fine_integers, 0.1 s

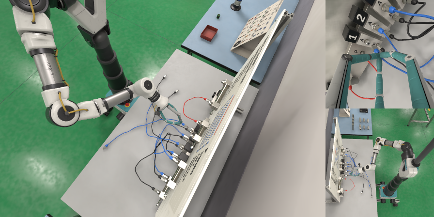R 622 -81 136, 77 6 -63, -63 -5 -77, 0, tips 0 -4 197, 5 2 198, -5 2 198. Base. Camera 709 -396 1038, -22 33 -92, 81 59 2
62196,-8148,13612,-17508,16128,-7634,0,0,-434,19677,528,225,19780,-539,210,19800,0,0,0

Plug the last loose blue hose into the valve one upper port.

62862,-7976,13788,-17511,16128,-7638,1730,0,918,19113,-1496,-842,18821,1590,-932,18799,5,3,1
